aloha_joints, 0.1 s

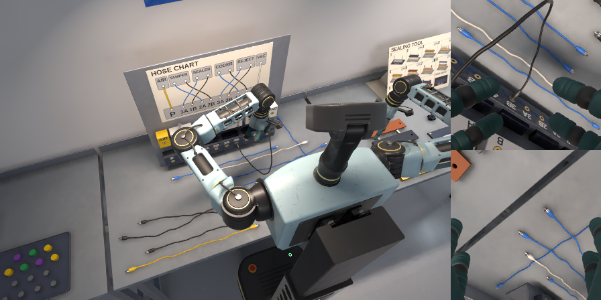R joints 64 112 -66 118 104 -80 -133, 332 -462 223, 9 12 -99, -77 64 0, 112, tips 19 -66 131, 19 66 131, -19 66 131, -19 -66 131. L joints 87 23 -79 103 88 -100 29, 421 24 242, 2 0 -100, -63 78 -2, 41, tips 19 28 113, 19 -28 113, -19 -28 112, -19 28 113. Torso joints 788. Base. Camera -235 347 1115, 58 -16 -80, -31 -95 -4
[1.526, 0.395, -1.384, 1.795, 1.542, -1.737, 0.501, 0.36, 0.019, 0.028, 0.113, 0.019, -0.028, 0.113, -0.019, -0.028, 0.112, -0.019, 0.028, 0.113, 1.119, 1.953, -1.146, 2.061, 1.819, -1.388, -2.319, 1.00, 0.019, -0.066, 0.131, 0.019, 0.066, 0.131, -0.019, 0.066, 0.131, -0.019, -0.066, 0.131, 0.788, 0.000, 0.000, 0.000]

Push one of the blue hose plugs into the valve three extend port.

[1.432, 0.565, -1.444, 2.007, 1.488, -1.666, 0.916, 0.36, 0.019, 0.029, 0.112, 0.019, -0.028, 0.112, -0.019, -0.029, 0.112, -0.019, 0.028, 0.112, 1.119, 1.952, -1.143, 2.060, 1.819, -1.390, -2.317, 1.00, 0.019, -0.066, 0.131, 0.019, 0.066, 0.131, -0.019, 0.066, 0.131, -0.019, -0.066, 0.131, 0.788, 0.000, 0.000, 0.000]
